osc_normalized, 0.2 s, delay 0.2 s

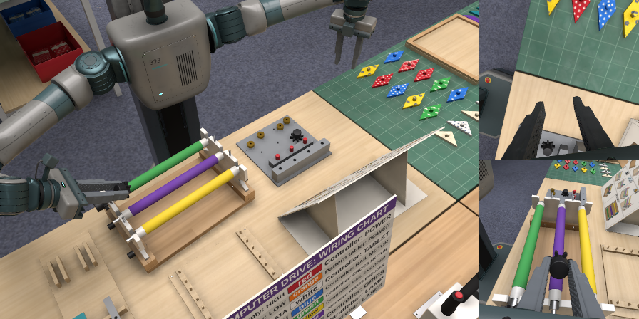R 515 -322 1076, -11 78 -62, 99 12 -2, 28. L 397 498 1060, 0 0 -100, 87 50 0, 45. Base. Camera 1224 -318 1902, -58 28 -76, 49 87 -6

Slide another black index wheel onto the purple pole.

[0.027, -0.149, -0.081, 0.200, 0.022, 0.002, 0.99, 0.000, 0.000, 0.000, 0.000, 0.000, 0.000, 0.29, 0.000, 0.000, 0.000]
